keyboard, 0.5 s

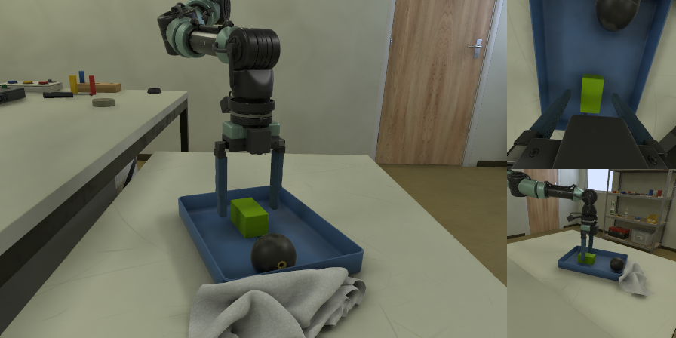R -1 254 576, -1 100 0, -92 0 -39, 80. Camera 1019, 1 32 95, 100 -2 0

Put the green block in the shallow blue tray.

> a13 f17 w34
